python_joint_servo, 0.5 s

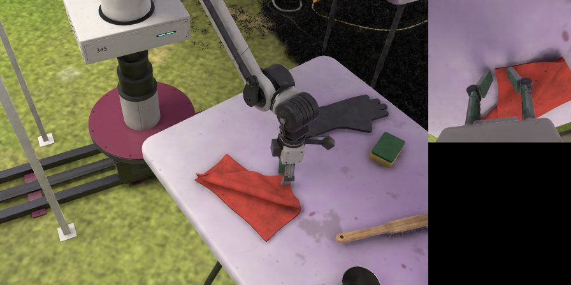R joints -15 59 126 0 90 -59, 819 204 753, 0 0 -100, 96 -28 0, 32. Torso joints 241. Base. Camera 1437 -271 1788, -59 25 -77, 39 92 1
arm.servo_j([-0.254, 1.027, 2.206, -0.003, 1.570, -1.029])
arm.gripper.move(0.032)
torso.move(0.241)
base.move(0.000, 0.000, 0.000)

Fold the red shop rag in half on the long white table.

arm.servo_j([-0.253, 1.034, 2.210, 0.000, 1.574, -1.031])
arm.gripper.move(0.000)
